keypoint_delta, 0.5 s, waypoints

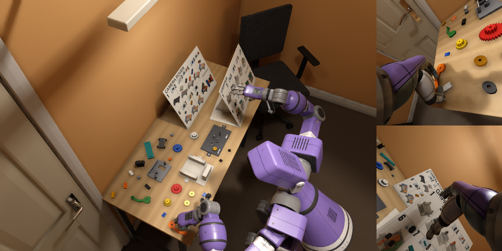R 267 1255 1087, -37 77 52, -86 -49 11, 96, tips 15 -12 123, 21 106 124, 4 106 125, -13 107 122. L -36 1463 452, -1 99 -14, 100 0 -1, 12, tips 17 -28 107, 17 -66 108, 6 -43 75, -10 -40 66. Base. Camera 1495, -1 82 58, 100 2 0

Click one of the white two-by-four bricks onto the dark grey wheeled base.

R500500501t500500500i500500500m500500500r500500500 L501509493505499491496500492t500500500i499500500m500500500r500500500 B500500500
